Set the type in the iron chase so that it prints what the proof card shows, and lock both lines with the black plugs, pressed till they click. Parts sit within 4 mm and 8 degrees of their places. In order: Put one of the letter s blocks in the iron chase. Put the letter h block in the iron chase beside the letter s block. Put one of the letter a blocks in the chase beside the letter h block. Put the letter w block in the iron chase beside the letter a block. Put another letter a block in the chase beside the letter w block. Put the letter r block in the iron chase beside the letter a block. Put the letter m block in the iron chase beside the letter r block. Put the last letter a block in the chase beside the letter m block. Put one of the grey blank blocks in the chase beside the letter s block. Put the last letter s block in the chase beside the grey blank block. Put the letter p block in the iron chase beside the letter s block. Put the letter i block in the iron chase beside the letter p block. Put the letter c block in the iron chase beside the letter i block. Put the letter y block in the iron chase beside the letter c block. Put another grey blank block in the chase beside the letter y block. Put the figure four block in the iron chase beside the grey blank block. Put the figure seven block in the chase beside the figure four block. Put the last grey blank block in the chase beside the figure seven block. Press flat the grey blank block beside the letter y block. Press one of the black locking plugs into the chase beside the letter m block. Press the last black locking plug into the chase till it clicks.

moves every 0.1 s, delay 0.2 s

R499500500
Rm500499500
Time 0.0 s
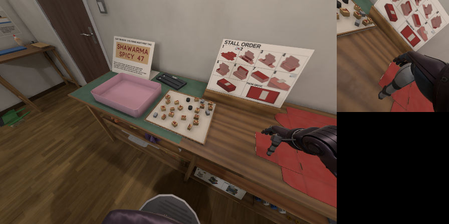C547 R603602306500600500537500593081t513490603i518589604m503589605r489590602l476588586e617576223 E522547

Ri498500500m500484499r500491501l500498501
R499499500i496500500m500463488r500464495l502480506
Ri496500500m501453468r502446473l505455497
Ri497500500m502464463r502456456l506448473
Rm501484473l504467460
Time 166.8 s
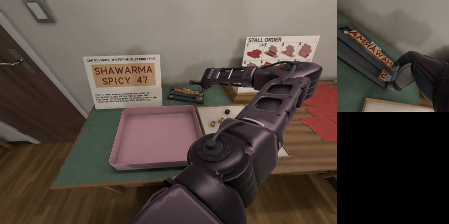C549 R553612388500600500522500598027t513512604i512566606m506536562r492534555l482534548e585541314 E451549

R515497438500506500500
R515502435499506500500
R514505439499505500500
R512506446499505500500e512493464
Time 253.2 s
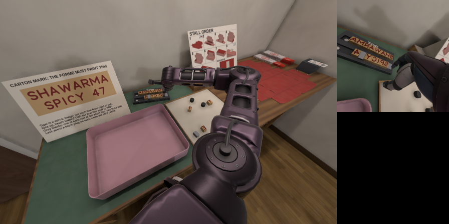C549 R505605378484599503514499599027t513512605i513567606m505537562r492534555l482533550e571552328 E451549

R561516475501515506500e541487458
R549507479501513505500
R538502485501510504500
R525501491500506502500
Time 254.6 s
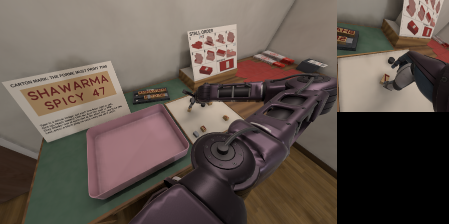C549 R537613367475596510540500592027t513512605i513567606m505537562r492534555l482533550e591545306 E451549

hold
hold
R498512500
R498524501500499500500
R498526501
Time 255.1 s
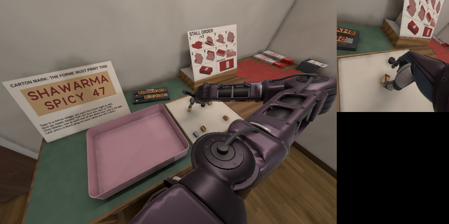C549 R536613367475596510540500592027t513512605i513567606m505537562r492534555l482533550e591545307 E451549

R499518499
R499509498
hold
hold
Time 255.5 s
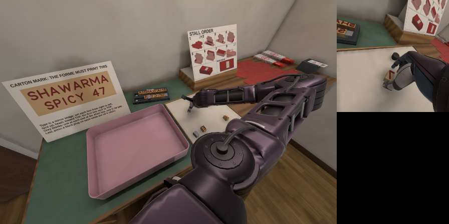C549 R536622367474596510539501592027t513512605i513567606m505537562r492534555l482533550e589547310 E451549

hold
Rt500505500i500494500
hold
Rt500505500i500493500
Rt500505500i500492500
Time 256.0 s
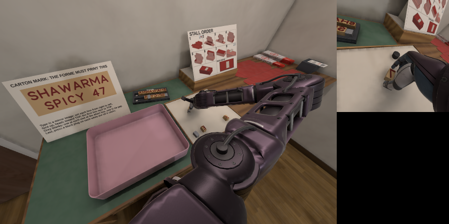C549 R536622367474596510539501592022t513515605i513563606m505537562r492534555l482533550e589547310 E451549

Rt500505500i500492500
Ri500492500
Rt500503499i500494498
Rt500510497i501488496m500500499r500500499l501500499
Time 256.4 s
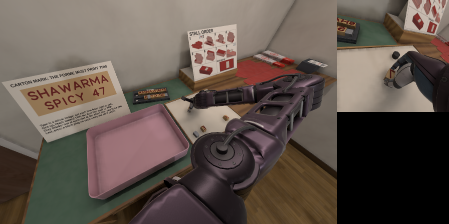C549 R536622367474596510539501592016t513518605i513556606m505537562r492534555l482533550e589547310 E451549

Rt501517496i503483494m500500497r500500497l501500498
Rt501520495i503483494
R499492500t502520495i503482494m500500497l501500498
R499478500m500500497r500500498l500500498
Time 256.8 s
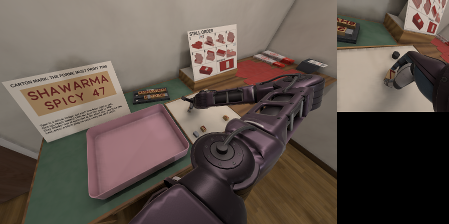C549 R536622367474596510539501592014t513519604i513554605m505537561r492534553l482533548e589547310 E451549

R498472499r500500498
R495477499500499500500
R488486503499497500500m500500497r500500498l500500498
R478493508498495501500
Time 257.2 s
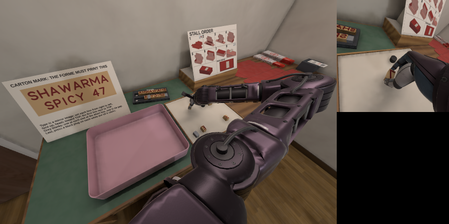C549 R535614367475596510539500592014t513519604i513554606m506537557r492534551l482533546e590545308 E451549

R465495512498492501500
R454493516497490501500m500500498r500501498l500501499
R444486519496487501500
R438477521495486501500
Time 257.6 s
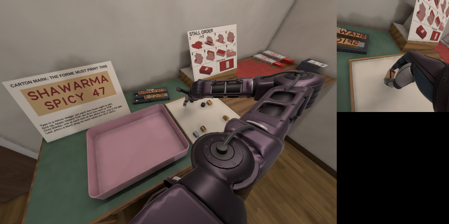C549 R526612370473596506531503595014t513519604i513554606m506537555r492534549l482533545e587546312 E451549

R434477522495485501500
R434489522494485501500m500501499r499501499l500501499
R434505522494485501500
R433519523495485501500e441515531
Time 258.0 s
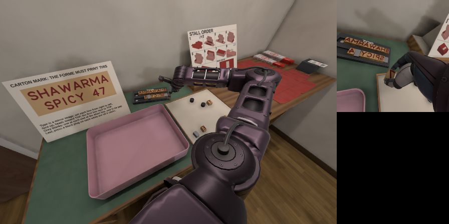C549 R502604378472596493512510599014t513519604i513554606m506537553r492535548l482534544e574551326 E451549

R436523521496486500500e440513525
R441518518496487500500
R449513515497489500500
R460510512498492500500
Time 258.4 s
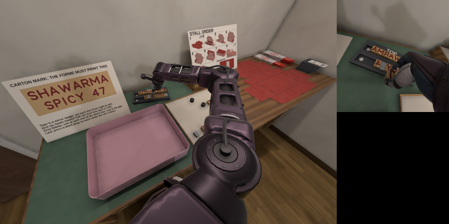C549 R476611386474595480492519598014t513519604i513554606m506538553r491535547l482535543e552556338 E451549

R473509509499494500500
R483507506
R491504503500498500500
hold
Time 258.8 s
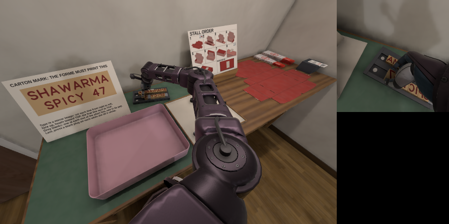C549 R462615391477594473481523595014t513519604i513554606m506538553r491535547l482535543e533560341 E451549

hold
hold
hold
hold
R502499498
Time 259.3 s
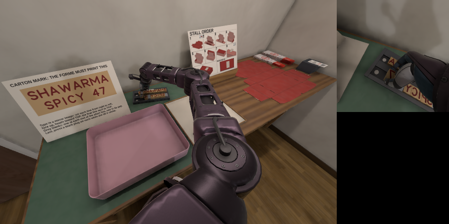C549 R460615392477594473480523595014t513519604i513554606m506538553r491535547l482535543e530561341 E451549

hold
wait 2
R499506499
R499511499
R499512499
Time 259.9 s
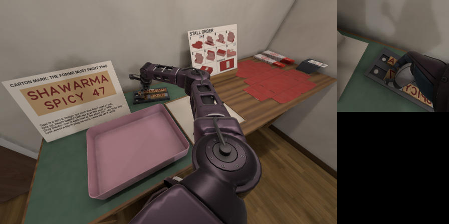C549 R461615391477594473480523595014t513519604i513554606m506538553r491535547l482535543e530561341 E451549

R499509499
R499505501
R499501502501500500500
R500500501504500501500
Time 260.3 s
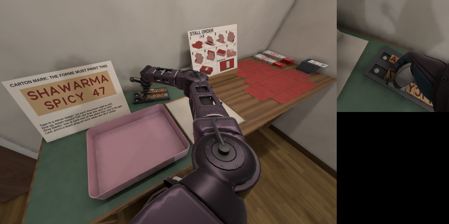C549 R460620392478594473480523595014t513519604i513554606m506538553r491535547l482535543e529563341 E451549

R500500499508500501500
R501501498510501502500
R500501497510501502500
R501502496511500502500
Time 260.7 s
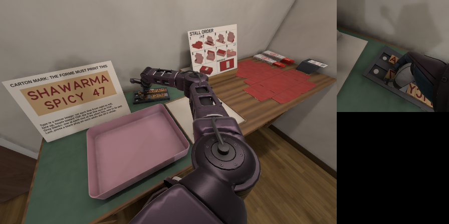C549 R460621392477595477480518596015t513519605i513553606m506538552r491535547l482535543e530563341 E451549

R501502496512500502500
R504502497508500502500e511499499
R505501498
R504500499
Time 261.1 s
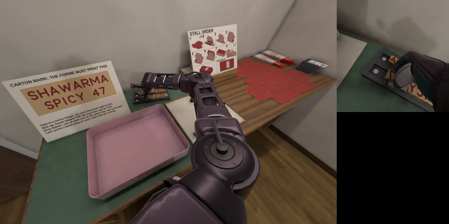C549 R460621392474596492480503598015t513518605i513553606m506538552r491535547l482535543e535564341 E451549

hold
hold
R501499499t501515497i502487496
Rt500505499i501496499
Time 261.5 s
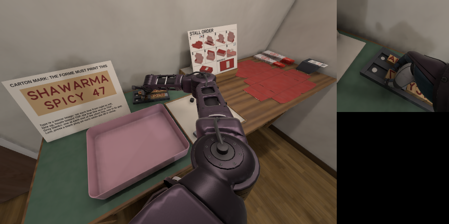C549 R462622392473596494480500598015t513519605i513553606m506538552r491535547l482535543e537563341 E451549

R500498499t500499500i500501500
Rt500497500i500503500
Rt500495500i500505500
R500496498t500490499i500513499m500499504r500500503l500500501
R499484498t500494500i500510500m500498506r500499503l500498504
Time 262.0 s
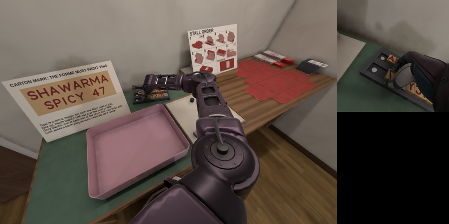C549 R462621392473596494480501598019t513515605i513557606m506538552r491535547l482535543e537563340 E451549

R499474499t500499500m500499507r500499506l500499503
R501475499501499500500i500501500m500500505
R504483498500498500500m500500504l501499503
R510491497500497500500r500500502
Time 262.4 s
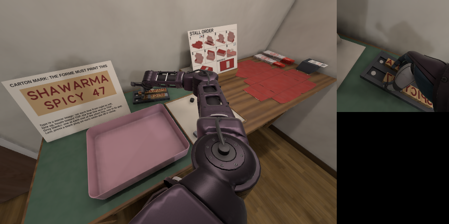C549 R462615391473596494480500598029t513510605i513567606m506536559r491534552l481534546e538561341 E451549

R516495495500495500500
R526497491500493500500r500500501l500500502
R533496487500491500500r500500501
R540491482500490500500
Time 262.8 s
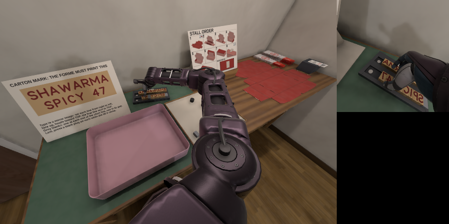C549 R466612390473596493475500597027t513512605i513566605m506536562r491534554l482532549e543559340 E451549

R543483477500489500500
R545469471500490500500
R547459466499490500500
R549465461499491500500
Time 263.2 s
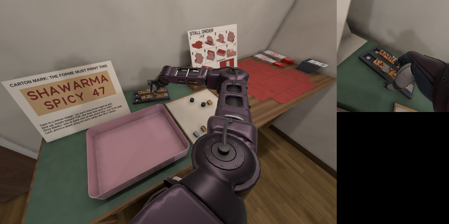C549 R484605382475596490461499592027t513512605i513566605m506536562r491534555l482533550e564554332 E451549

R551481457499492500500e551487458
R552499451499493500500e549488450
R553511446499493500500e548489442
R554518441499494499500e542487436
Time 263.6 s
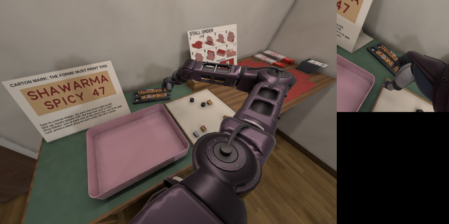C549 R502596368476596488452499588027t513512605i513566605m506536562r491534555l482533550e579549321 E451549

R553519439499495499500e536488431
R551520439
R545518442499497500500
R537516450e511487441
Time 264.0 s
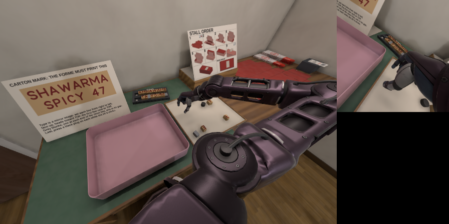C549 R526603343477596486446499584027t513512605i513566605m506536562r491534555l482533550e599543289 E451549

R528514461
R518516474e502492474
R511517484e499489492
R504512492e498493502
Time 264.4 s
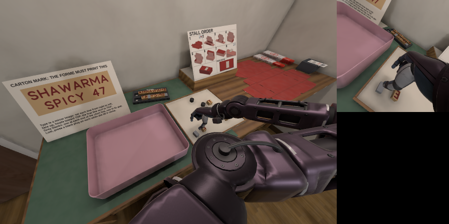C549 R538609328477596485444499583027t513512605i513566605m506536562r491534555l482533550e602540272 E451549

hold
hold
hold
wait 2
R498500501
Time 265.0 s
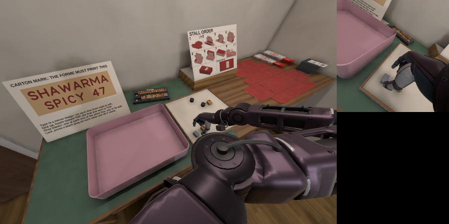C549 R540613324477596484444500583027t513512605i513566605m506536562r491534555l482533550e602537270 E451549

R497500501
hold
hold
hold
R497513500500501500500e499502511
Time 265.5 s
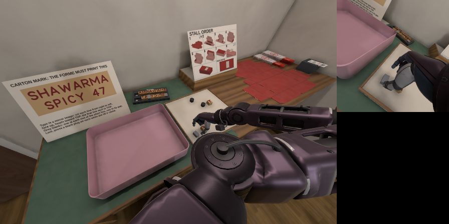C549 R539613325477596485444500583027t513512605i513566605m506536562r491534555l482533550e602537271 E451549

R497526499500502500500e501514512
R497527499
R498518499
R498508499
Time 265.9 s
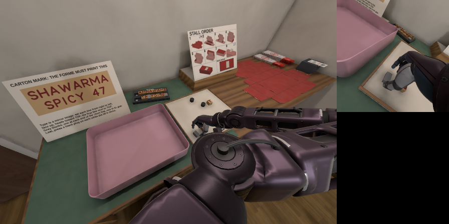C549 R539619324477596485445500584027t513512605i513566605m506536562r491534555l482533550e602539273 E451549

hold
hold
hold
Rt500505500i500495500
hold
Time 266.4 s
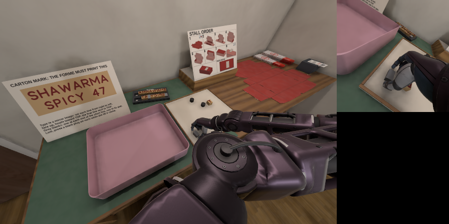C549 R539622324477596485445500584027t513512605i513566605m506536562r491534555l482533550e603544274 E451549

Rt500505500i500495500
Rt500504500i500495500
Rt500504500i500495500
Rt500504500i500495500
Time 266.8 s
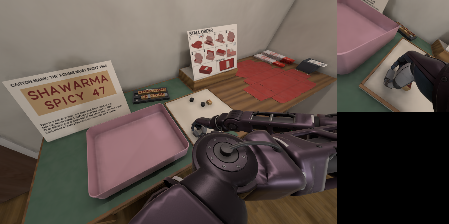C549 R539622324477596485445500584020t513517605i513561605m506536562r491534555l482533550e603544274 E451549

Rt499504500i500495500
Rt499501500i500498500
Rt500508498i501492498m500500499r500500499l500500499
Rt501515496i502485495m500500497r500500497l501500498
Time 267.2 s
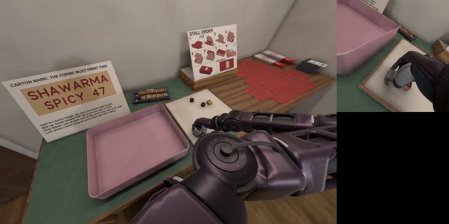C549 R539622324477596485445500584015t513519605i513557606m506536562r491534555l482533550e603544274 E451549

Rt502518495i503482494
Rm500500497l501501498
R499492499t502519494i503482494m500500497r500500498l501500498
R499478499r500500498
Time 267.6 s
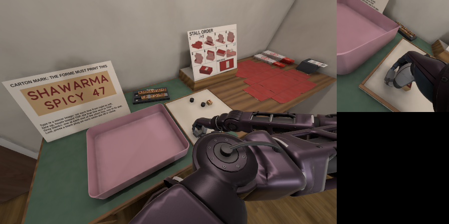C549 R539622324477596485445500584013t513521604i513556605m506536559r491534553l482533548e603544274 E451549

R497468501m500500497r500500498l500500498
R494467505e495472500
R486474517500501501500t502518495m500500497r500500498l500500498e496490512
R476483534501502501500e498509529
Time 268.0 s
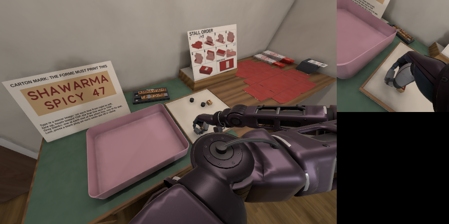C549 R538613325477596485445500584012t513521604i514556605m506536556r492534551l483533546e602536273 E451549

R469490545501503501500e496520544
R468492547502503501500m500501499r500501498l500501499e493521546
R470493543502503501500e490518543
R471494541502503501500e487516541
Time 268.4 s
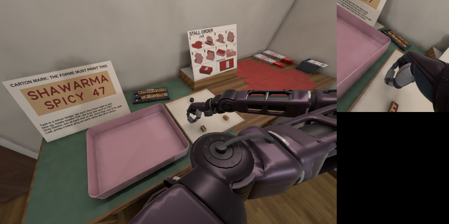C549 R529607338476596486448499585013t513521604i514556605m506536554r492534549l482533544e600537283 E451549

R471493540502503500500e484515540
R470492540502503500500e481514539
R469491540502503501500
R468491539502503501500
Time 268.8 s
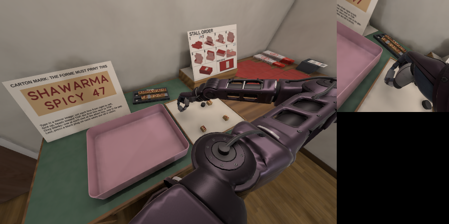C549 R518604354474596489451497587013t513521604i514556605m506537553r492535548l482534544e595544300 E451549

R464494545503504501500
R455501555504505501500
R449513558504506501500
R446525554504507501500
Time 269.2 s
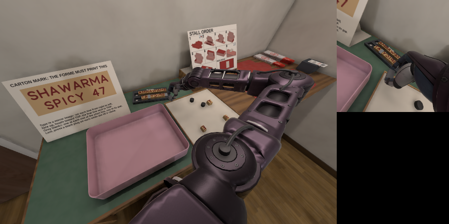C549 R505601372472596492455494589013t513521604i514556605m506537553r492535548l482534544e585548315 E451549

R449528544505507501500t503518495r500501499l500501499
R454521533505507501500
R457512523505507501500e455511520
R458505516505507502500
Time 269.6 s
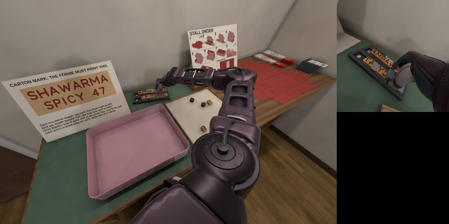C549 R485610392471596499463490592013t513521604i514556605m506537553r492535547l482534543e564555332 E451549

R461501508505506501500
R464500499505506501500
R468500491505506501500
R473501485504506501500
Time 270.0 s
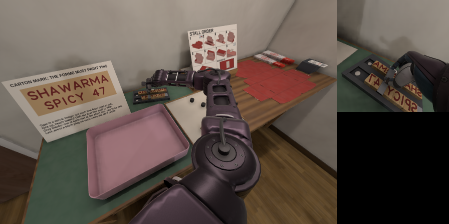C549 R467612398469595508472483595013t514521604i514556605m506537553r492536547l482535543e545560339 E451549

R478502483503505501500
R483505483503504500500
R488506485
R493506489501501500500
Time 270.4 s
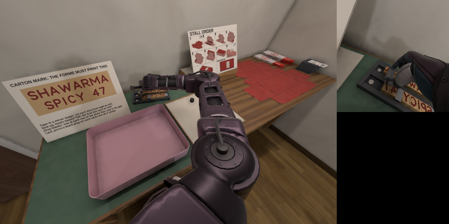C549 R458613393468594513478479595013t514521604i514556605m506537553r492536547l482535543e540562340 E451549

R497503494
hold
R500500499
hold
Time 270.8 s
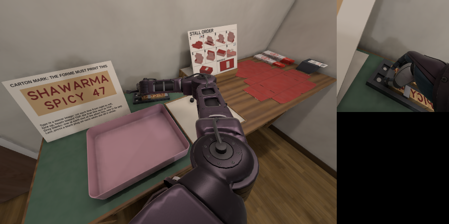C549 R456615390469594515480478595013t514521604i514556605m506537553r492536547l482535543e538565340 E451549

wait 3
R501499498
hold
R501499498
hold
hold
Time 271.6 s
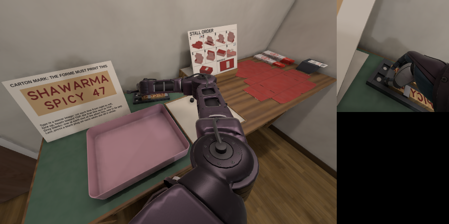C549 R456615389469594515480478595013t514521604i514556605m506537553r492536547l482535543e538565340 E451549

R500499499
R500500499
R499504499
R498509499
R498511499
R499508499
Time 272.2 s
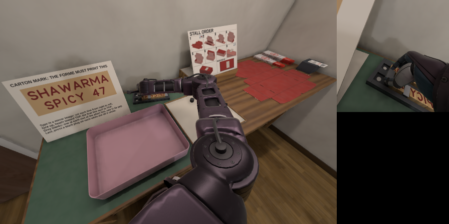C549 R456616389469594515480478595013t514521604i514556605m506537553r492536547l482535543e538565340 E451549

R500504497
R500501495500501500500
R500500497497501499500
R500500500493500499500
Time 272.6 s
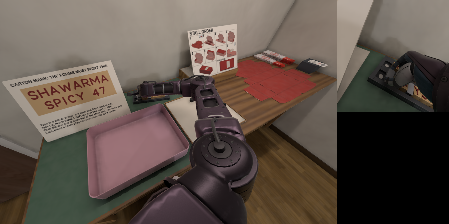C549 R455619389469594515480478595013t514521604i514556605m506537553r492536547l482535543e537566340 E451549

R500501502491500498500
R499500502490500498500
R499500503489500498500e490492503
R499501503489500498500
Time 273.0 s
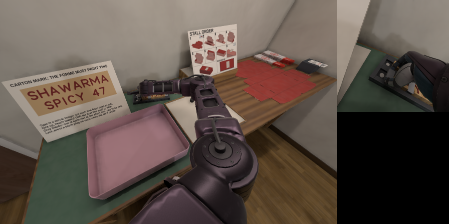C549 R456620389471595506480487597013t514521604i514556605m506537553r492536547l482535543e535565340 E451549

R502501503493500499500
R506501502497500499500
R506500501
hold
